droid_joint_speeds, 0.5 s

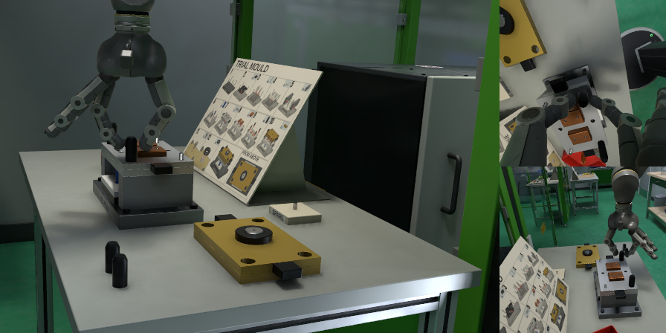R joints 65 30 38 122 -42 44 -166, 442 -232 149, 0 0 -100, -86 51 0, 23, tips 0 -24 176, 30 125 157, 0 22 178, -30 125 157. Torso joints 809. Camera 41 -1190 340, 55 81 -22, 83 -55 5

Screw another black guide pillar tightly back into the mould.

[0.00, 0.00, 0.00, 0.00, 0.00, 0.00, 0.00, 0.91, 0.000, 0.010, 0.000, 0.000, 0.000, 0.000, 0.000, -0.009, 0.000, 0.000, 0.000, 0.000, 0.000]
